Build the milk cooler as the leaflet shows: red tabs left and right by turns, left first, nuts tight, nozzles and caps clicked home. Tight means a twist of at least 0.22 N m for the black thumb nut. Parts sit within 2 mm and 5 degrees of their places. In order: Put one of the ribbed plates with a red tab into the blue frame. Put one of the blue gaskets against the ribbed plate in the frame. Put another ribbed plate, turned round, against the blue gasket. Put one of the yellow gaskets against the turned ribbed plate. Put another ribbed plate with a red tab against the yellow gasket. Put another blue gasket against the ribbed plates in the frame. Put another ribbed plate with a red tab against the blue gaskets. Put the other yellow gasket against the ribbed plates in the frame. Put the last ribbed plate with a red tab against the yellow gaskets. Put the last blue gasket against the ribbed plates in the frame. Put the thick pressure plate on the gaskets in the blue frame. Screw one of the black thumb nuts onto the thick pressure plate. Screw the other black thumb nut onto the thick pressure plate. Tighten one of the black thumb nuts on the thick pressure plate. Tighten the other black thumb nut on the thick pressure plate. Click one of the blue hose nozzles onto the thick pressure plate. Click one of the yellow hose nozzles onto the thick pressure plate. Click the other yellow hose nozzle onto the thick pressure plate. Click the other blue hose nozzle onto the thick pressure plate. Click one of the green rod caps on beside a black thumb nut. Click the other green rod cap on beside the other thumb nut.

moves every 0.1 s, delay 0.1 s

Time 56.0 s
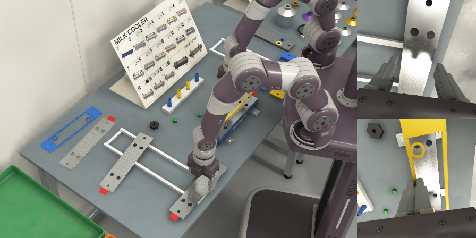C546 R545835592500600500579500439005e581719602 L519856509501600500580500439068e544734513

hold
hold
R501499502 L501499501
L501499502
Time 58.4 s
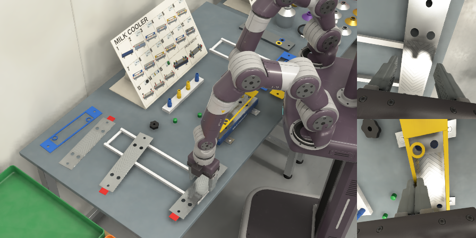C546 R545844592490599506579512440005e578725598 L519856509501600500579500439068e544734513

R502498500
R503499499
R504499500
R505499501
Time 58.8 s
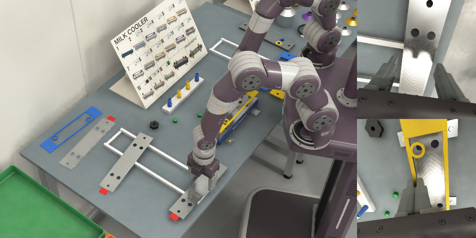C546 R545843592488599509579515440005e581724598 L518856509501600500579499439068e544734513

hold
hold
hold
R502500501499500497500
R500500500499500496500
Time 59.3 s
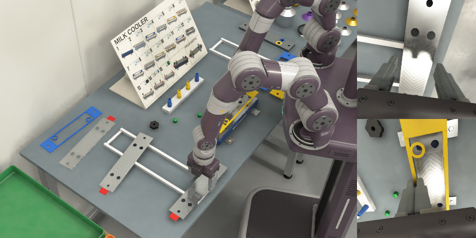C546 R545843592487599508579515440005e581724598 L518856509501600500579500439068e545734513

R499500500499500497500
hold
hold
hold
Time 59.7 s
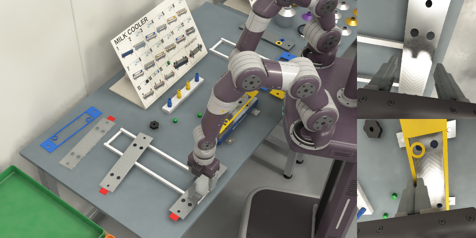C546 R545843592492599507579511440005e578724598 L519856509501600500579500439068e544734513

R500502500
R500505500
R500506500
R500506500
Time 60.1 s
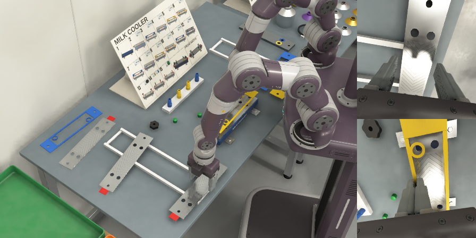C546 R544845592491599507579511440005e578725598 L519856509501600500579500439068e544734513

hold
R500502500
hold
hold
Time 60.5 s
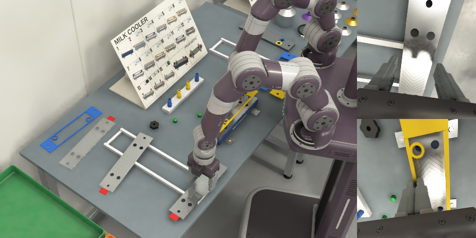C546 R544846592492599507579511440005e577726597 L519856509501600500579500439068e544734513

R500498500501500503500
R500497500503500504500
R500495500504500505500
R500493500504500505500
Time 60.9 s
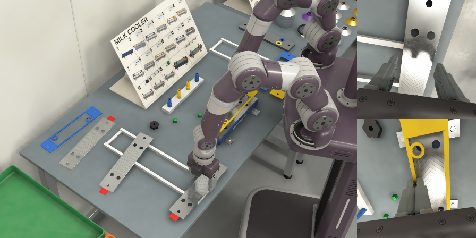C546 R544846592488599510579516440005e579726597 L519856509501600500579500439068e544734513

R500493500503500505500
R500495500502500504500
R499497500
R498499501
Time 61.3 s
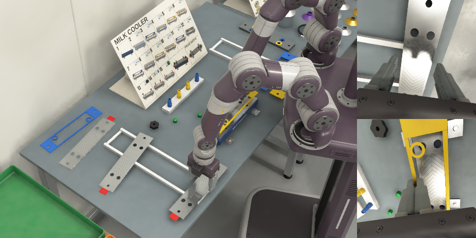C546 R544844592482597515577523441005e584726596 L519856509501600500579500439068e544734513

R497499501
R496499500
R496499499 L500499501
hold
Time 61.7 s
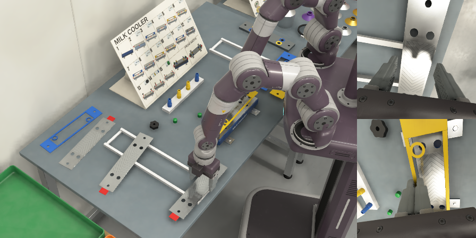C546 R544844592483597514578522441005e583726596 L519856509501600500579500439068e544734513

hold
hold
R499499500
R501499500501500501500
R502500500
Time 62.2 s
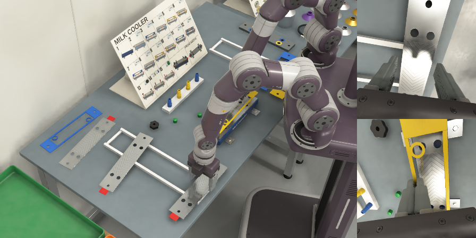C546 R544843592482597515577523441005e583726596 L519856509501600500579500439068e544734513

hold
hold
hold
R501502500
R501505500
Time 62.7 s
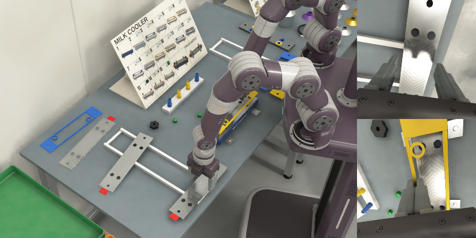C546 R544844592482597515577524441005e584726596 L518856509501600500579500439068e544734513

R501506500
R501507500
hold
hold
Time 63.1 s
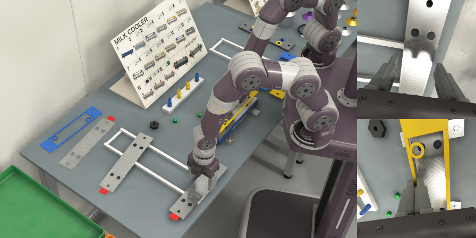C546 R544846592482597515577524441005e583728596 L518856509501600500579500439068e544734513

hold
R502498500501500501500
R501496501503500503500
R501494501505500505500
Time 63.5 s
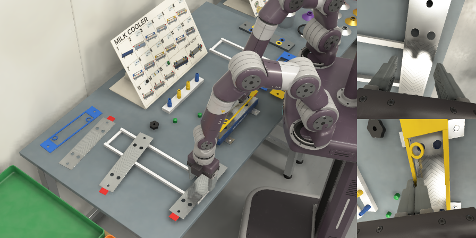C546 R544846592482597516577524441005e583728595 L518856509501600500579500439068e544734513

R501494501505500506500
R501495501504500506500
R500496501503500504500
R502497500502500502500
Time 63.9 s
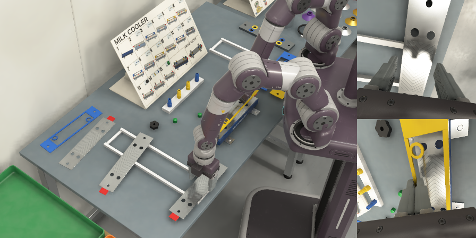C546 R544844592474594522575534443005e589729595 L519856509501600500579500439068e544734513

R504498499
R504499500
R505500501
hold
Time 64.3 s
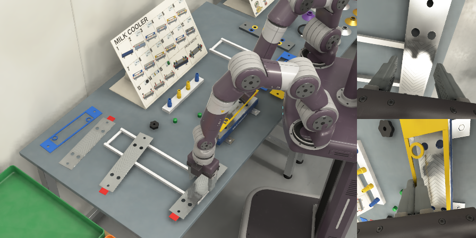C546 R544843592472593524574537444005e590730595 L518856509501600500579499439068e544734513

hold
R502500501
R500501500
R499501500500500500500
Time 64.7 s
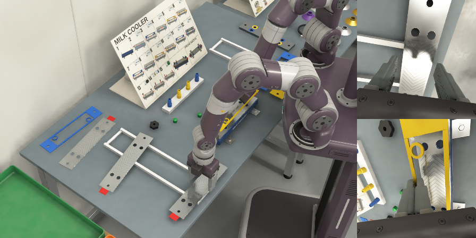C546 R544844592472593524574537444005e590730595 L518856509501600500579500439068e544734513

hold
hold
hold
R500502500
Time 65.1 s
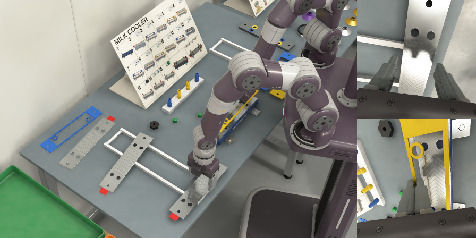C546 R544844592472593525574537444005e589730594 L519856509501600500579500439068e544734513

R500505500
R500506500
R500505500
hold
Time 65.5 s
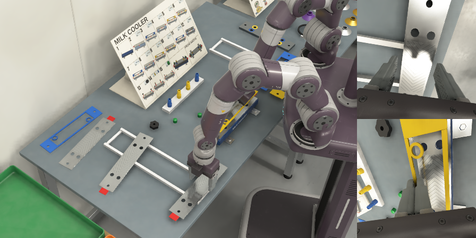C546 R544846592472593524574537444005e589732594 L519856509501600500579500439068e544734513

hold
hold
R500495500506500507500
R500490499511500513500
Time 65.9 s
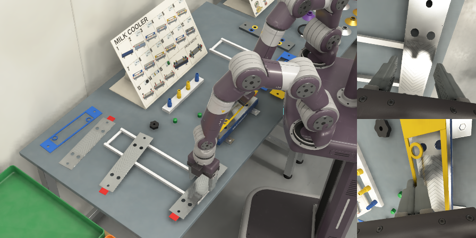C546 R544846592471592525573538444005e588732594 L519856509501600500579500439068e544734513

R500491499508500510500
R500495499
hold
R500499499
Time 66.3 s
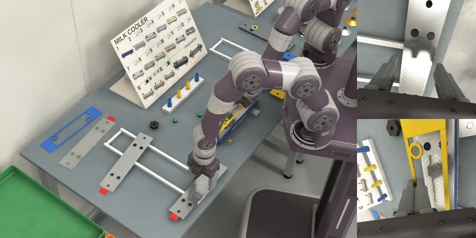C546 R544844592461585534568552448005e594734592 L519856509501600500579500439068e544734513

R500502499
R500504499
R500506499
R500505499
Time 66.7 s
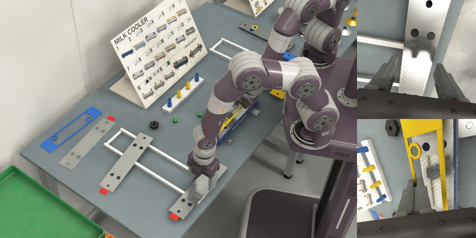C546 R544845592461586534568552448005e593735592 L519856509501600500579500439068e544734513

hold
R499500500
hold
hold
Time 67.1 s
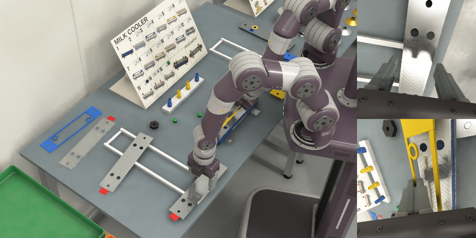C546 R545847592461586534568552448004e593736591 L519856509501600500579500439068e544734513

R500499501500500500500
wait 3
R500499501500500500514
hold
hold
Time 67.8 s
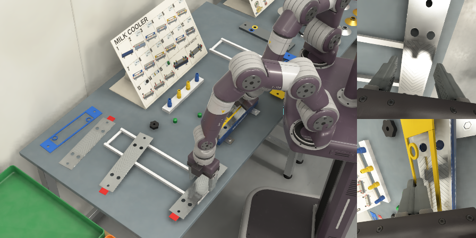C546 R545847592461586534568552448009e593736591 L519856509501600500579500439068e544734513

hold
R501498500
R501493500
R501490500499499500500
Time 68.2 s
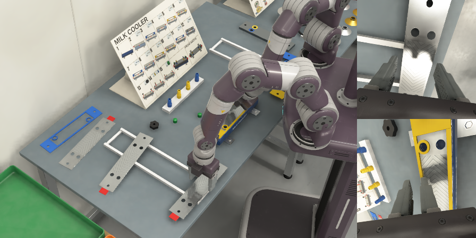C546 R544846592461586534568552448018e593736591 L518856509501600500579500439068e544734513

R501492501497499497500
R501495501495500494500
R501497501493500491500
R502497501491500489500
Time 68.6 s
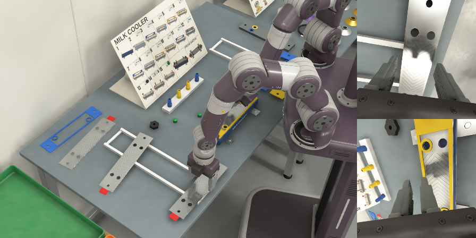C546 R544843592465589530571546447018e593732593 L519856509501600500579500439068e544734513

R501497501490500489500
R501497501490500489500
R502497501490500489500
R502497501490500489500
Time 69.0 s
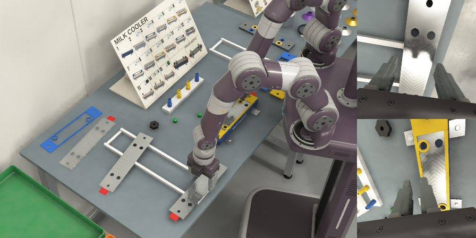C546 R544842592480597517577526442018e586726596 L518856509501600500579500439068e544734513

R501498501491500489500
R501498501492500491500
R501498501493500494500
R502498500496500496500
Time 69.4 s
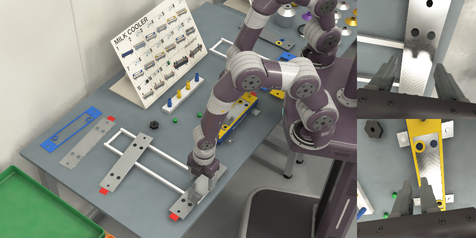C546 R544841592496600504579506439018e578723600 L518856509501600500579500439068e544734513

hold
hold
L501502500
L501506501
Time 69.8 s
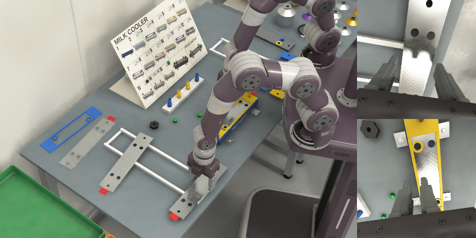C546 R544841592499600500579501439018e577723601 L519856509501600500579500439068e544734513

L502507501500499500500
L502506500
hold
hold
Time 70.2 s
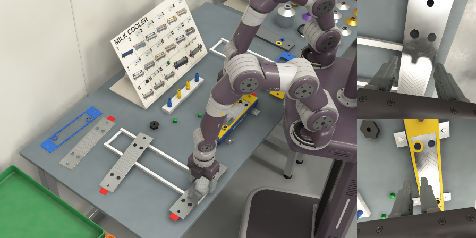C546 R544841592499600500579501439018e577723601 L519859509501600500580499440068e543736513

L501499501500500500497
L501499501500500500496
hold
L501499500500500500497
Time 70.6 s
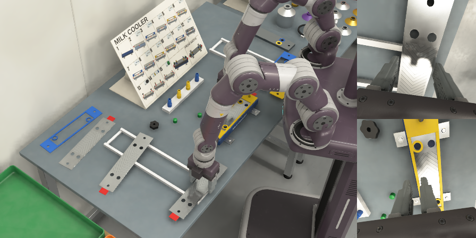C546 R544841592499600500579501439018e577723601 L519859509501600500580499440064e543736513

hold
L501499501500500500497
L501499501
L501499501499500500497
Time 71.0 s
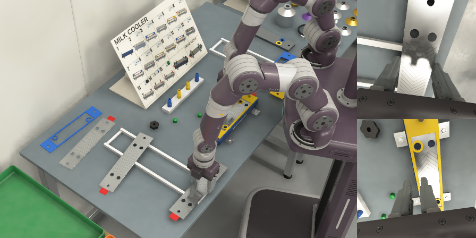C546 R544841592499600500579501439018e577723601 L519859509501600500580499440058e543736513

hold
hold
L501499500500500501496
L501499500500500501508
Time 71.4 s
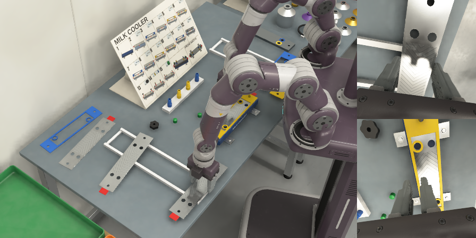C546 R544841592499600500579501439018e577723601 L519859509501600500580499440058e543736513

L501499500500500500500
hold
hold
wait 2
R505500510 L502489503500500500490
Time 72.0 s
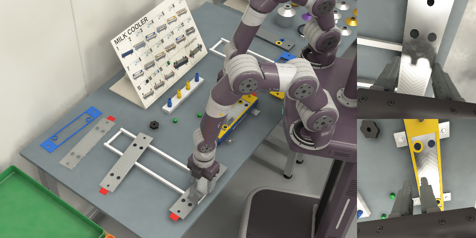C546 R544841592499600500579501439018e577723601 L519859509501600500580499440058e543736513

R510502520 L504478507
R515503531 L509473521
R518504540 L515472535
R521506546500500500500 L519472545
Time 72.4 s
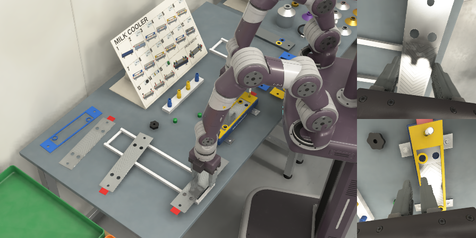C546 R548842600499600500579501439018e578722605 L520852513501600500580499440058e547730516

R522506549 L521474549
R522506549 L521475550
R522506549 L522476550
R523506550 L523480551
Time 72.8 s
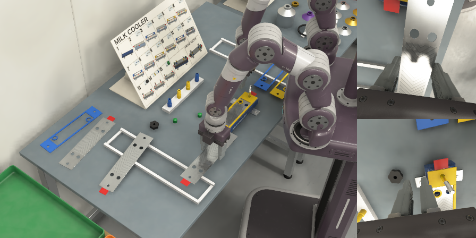C546 R556845620499600499579500439018e579722618 L528841533501600499580499440058e558721529

R523506549 L523486552
R521506545 L523492553
R518505539 L523497554
R513503529 L523499554
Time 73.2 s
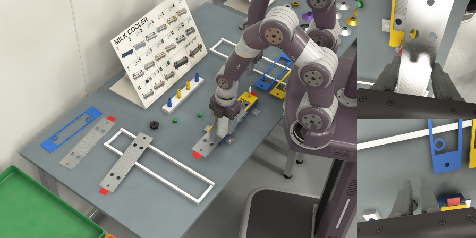C546 R566848641499600499580500439018e582723634 L538835555500600498580499440058e567716541

R509501518 L523499553
R505500509 L523499549
L520499544
L515499532
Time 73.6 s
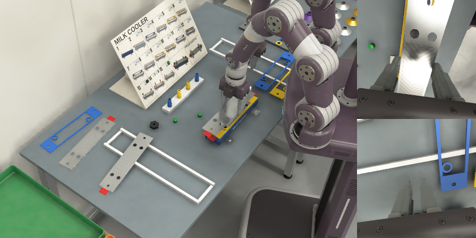C546 R570849650499600500579501439018e585724640 L547835578500600498580499440058e572718553

R500499499500501500500 L509499521
L505500510
R501499499
hold
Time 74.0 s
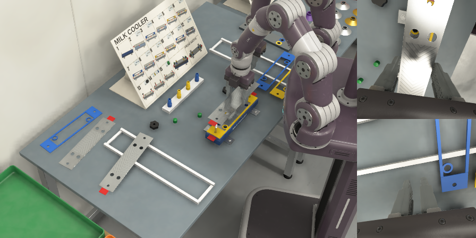C546 R570849651499600500579500439018e585725640 L551836589501600499580499440058e575720558

hold
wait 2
R500499498 L501498498
R500499497 L501499497
hold
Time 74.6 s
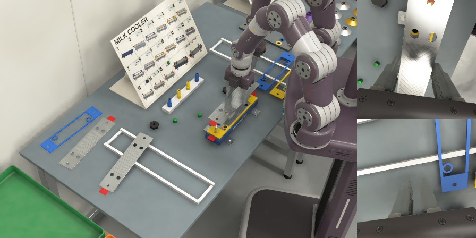C546 R570849650499600500579500439018e585725640 L551836589501600499580499440058e575720558

hold
hold
L500503499
L500510498500500501500
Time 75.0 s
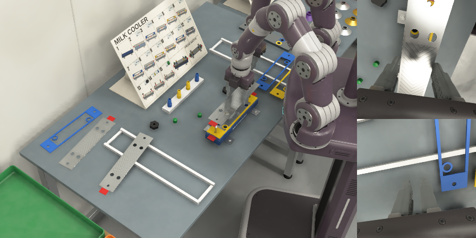C546 R570849650499600500579500439018e584725640 L551836588501600499580499440058e574720558

L500516498
L501519499
L501518499
L501516499
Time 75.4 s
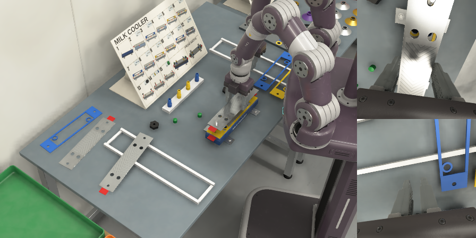C546 R570849650499600500579501439018e584725640 L551844588500600499580499440058e572724562

L501509499
hold
hold
L501504498
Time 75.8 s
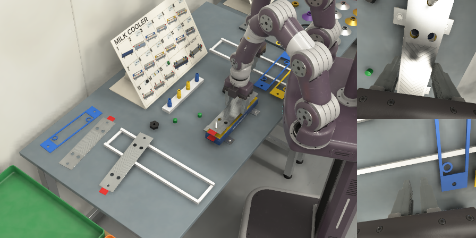C546 R570849650499600500579501439018e584725640 L551847588500600499580500440058e570727564

L501510498
L500510499
L500507499
L501503499
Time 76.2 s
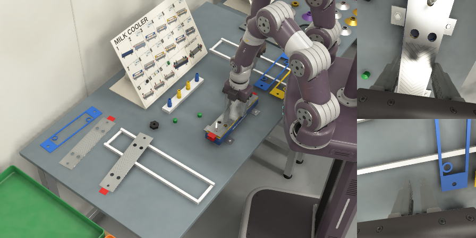C546 R569849650499600500579500439018e584725640 L551852588500600499580499440058e569730566

L501500499500500500510
L501499499500500500507
hold
hold
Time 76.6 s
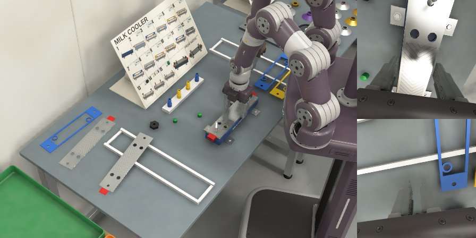C546 R570849650499600500579501439018e584725640 L551852588500600499580499440065e568731566

L501498499
L501494499
L501491499
L501491499500501500500
L500492498
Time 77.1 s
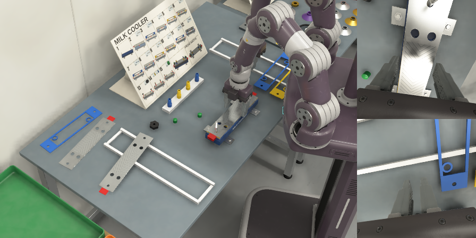C546 R570849650499600500579500439018e584725640 L551850588500600499580499440065e569729565

L500495499
hold
hold
hold
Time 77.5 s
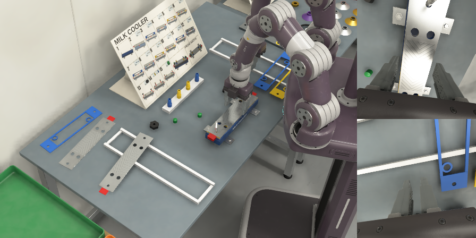C546 R570849650499600500579500439018e584725640 L551848588500600499579499439065e570728564

B500501498
B501505490
B503510480
B506515469
B507520459
